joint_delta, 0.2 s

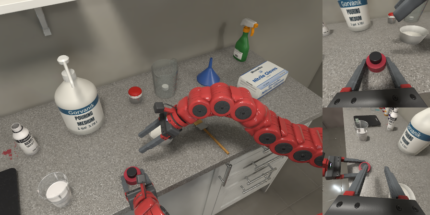R joints -26 27 -13 12 9 -29 163, 596 408 129, 28 67 -69, 93 -36 3, 49. L joints 60 9 5 31 63 -32 154, 560 470 17, 88 -6 -47, -7 -100 0, 56. Torso joints 592. Camera 153 552 746, 64 -31 -71, -45 -89 -2

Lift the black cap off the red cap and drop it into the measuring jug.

R498497477474492534500500 L499500500499500500498490 T501
